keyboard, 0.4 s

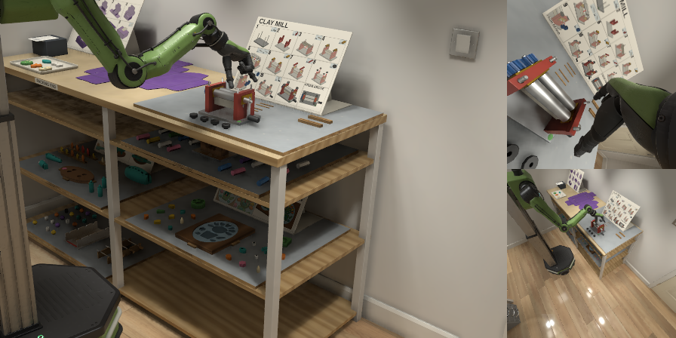R -16 508 1959, 36 89 -30, 65 -1 76, 69, tips 15 -10 124, 15 104 124, 6 43 74, -10 40 66. Base. Camera 652, 1 38 92, 100 -3 0

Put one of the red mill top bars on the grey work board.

> d3 f18 w3 q1
